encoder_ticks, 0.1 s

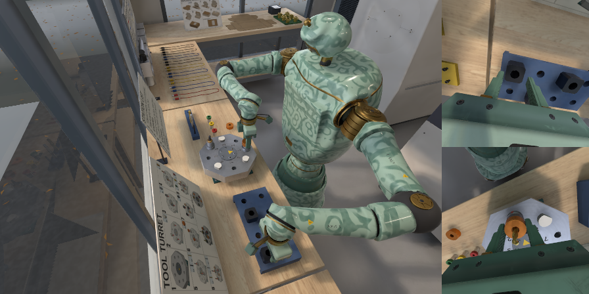R joints 96 16 -89 114 122 -110 -37, 380 -5 922, 0 1 -100, 16 99 1, 41. L joints 109 73 -107 96 121 -96 52, 478 447 902, 0 0 -100, -1 -100 0, 48. Torso joints 270. Base. Camera 674 628 1621, -18 -66 -73, -96 29 -3
3144,2225,1030,3344,3432,797,1624,41,3286,2876,828,3145,3419,951,2641,48,270,0,0,2048

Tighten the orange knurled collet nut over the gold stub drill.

3192,2225,985,3346,3423,873,1898,31,3286,2876,828,3145,3419,951,2641,48,270,0,0,2048
